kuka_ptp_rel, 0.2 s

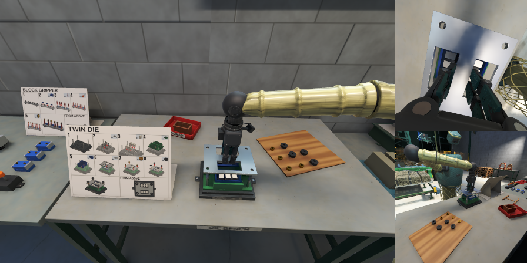R joints 113 45 69 121 -79 -78 -15, 615 -131 160, 0 0 -100, -100 6 0, 33. Torso joints 638. Base. Camera 138 -2 659, 79 -1 -62, -1 -100 0

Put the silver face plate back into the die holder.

GRIP(14.8)
